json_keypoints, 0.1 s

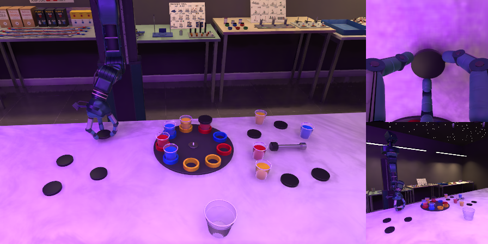R 416 -51 30, 0 0 -100, -71 70 0, 56, tips 0 -34 152, 33 19 152, -32 19 152. Base. Camera 1371 156 671, -83 11 -54, 13 99 0
{"arm": {"points": [415.5, -50.8, 149.5, 442.7, -77.5, 29.6, 388.4, -24.3, 29.5], "thumb": [0.0, -34.3, 152.5], "index": [32.5, 18.8, 152.3], "middle": [-32.2, 18.6, 152.3]}, "base": [0.0, 0.0, 0.000]}

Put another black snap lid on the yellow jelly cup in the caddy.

{"arm": {"points": [415.5, -47.8, 187.8, 437.6, -69.3, 67.9, 393.6, -26.5, 67.8], "thumb": [0.0, -31.8, 151.8], "index": [29.0, 17.1, 151.5], "middle": [-28.5, 16.8, 151.5]}, "base": [0.2, 0.0, 0.000]}
